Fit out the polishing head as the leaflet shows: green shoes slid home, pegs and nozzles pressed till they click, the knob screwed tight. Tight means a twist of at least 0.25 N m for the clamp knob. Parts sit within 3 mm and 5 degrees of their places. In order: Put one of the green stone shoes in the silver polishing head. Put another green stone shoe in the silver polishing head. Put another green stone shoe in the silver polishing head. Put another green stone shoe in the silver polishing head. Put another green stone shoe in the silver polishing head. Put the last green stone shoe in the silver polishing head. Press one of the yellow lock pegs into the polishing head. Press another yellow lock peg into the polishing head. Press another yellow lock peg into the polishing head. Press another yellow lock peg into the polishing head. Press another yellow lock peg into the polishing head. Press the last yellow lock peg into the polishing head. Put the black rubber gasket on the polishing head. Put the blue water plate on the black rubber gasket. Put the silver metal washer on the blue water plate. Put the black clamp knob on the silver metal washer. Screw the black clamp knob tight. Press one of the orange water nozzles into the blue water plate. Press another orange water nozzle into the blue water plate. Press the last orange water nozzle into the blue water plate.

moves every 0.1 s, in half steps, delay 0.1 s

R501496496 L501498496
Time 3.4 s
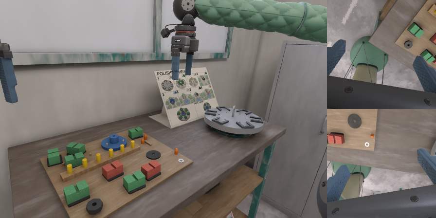C519 R518527412502600500544500590110e643486401 L430526311500600500544500590110e396526204

R501492496 L501494496
R503482497e489484506 L500482497e500490508
R503470497e489470506 L501468499e500476508
R503456497e489458506 L503456497e500464508
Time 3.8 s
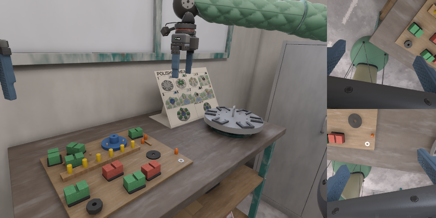C519 R518524412502600499544500590110e643483401 L430522311501600500544500590110e396522204

R501448496e487452505 L503448494e502458507
R501444496e487448502 L501446496e500456508
R501450496e489452503 L500450497e500460508
R501454499e487456505 L501456499e500464508
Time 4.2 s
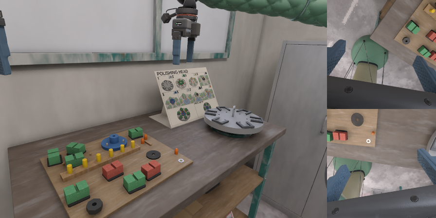C519 R518513412502600499544500590110e643472400 L430511311500600500544500590110e396512204

R501458499e489458506 L501458499e500464508
R501456499e489456506 L501456496e499464507
R501452496e487452505 L501452496e500460506
R503454494e487456505 L501456496e500462506
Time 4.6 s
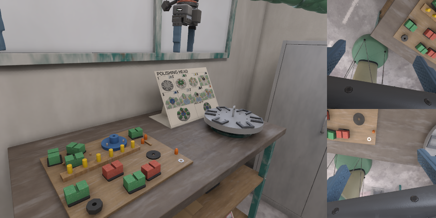C519 R518504412502600499544500590110e643463400 L430502311501600499544500590110e396503204

R501456496e489458506 L501458496e500466508
R500460497e489458506 L501462496e500468508
R501462499e489458506 L501462499e499468507
R503470497e489464509 L501470499e499472507
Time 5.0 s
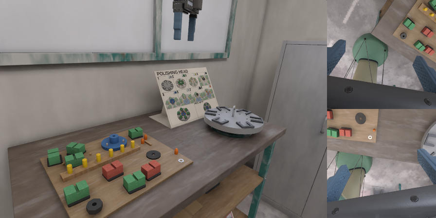C519 R518495412502600499544500590110e643454400 L430494311501600500544500590110e396494204

R501482496 L503484497e499488507
R501494496 L501494496e500498506
Le500504506
hold
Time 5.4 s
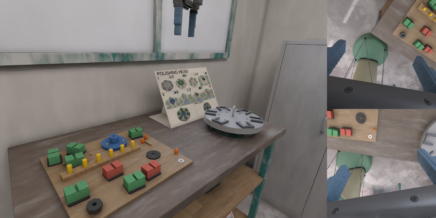C519 R518494412502600499544500590110e643452401 L430492311501600500544500590110e396492204

hold
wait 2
R504496498
R506500503
R507502504
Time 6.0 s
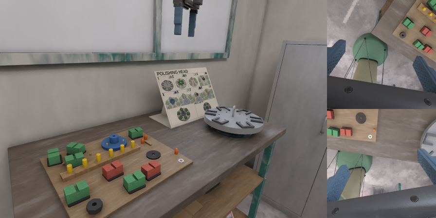C519 R519494412502600499544500590110e644453401 L430492311501600500544500590110e396492204

R509504508499498501500
R512504511e500514508
R515508514500498503500e502516507
R515510517499496504500e503520508
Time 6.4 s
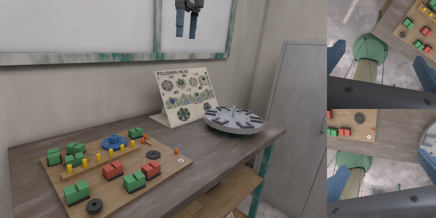C519 R520496415501600499543501590110e646457402 L430492312501600500544500590110e396492204

R516512518
R515516519499496501500
R516518521497496503500
R516522524497496503500
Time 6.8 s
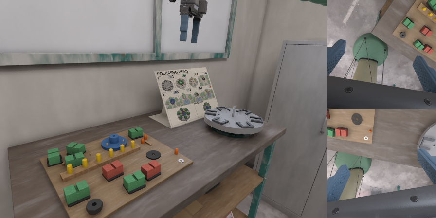C519 R523500420499600497540504591110e650463403 L430492311500600500544500590110e396492204

R516526524499494504500
R513528524499492504500e501546520
R512530522497492503500e498552523
R511536524497490503500e496556524
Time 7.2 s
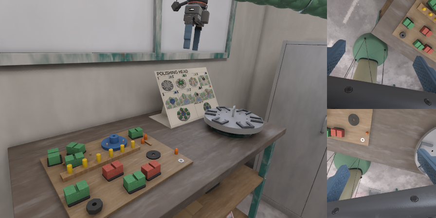C519 R526506426495600495536507593110e652473405 L430492311500600500544500590110e396492204

R508538521497490503500e494556524
R503538520497488503500e492560526
R499540518497488503500e487566529
R495542517499486504500e484568529
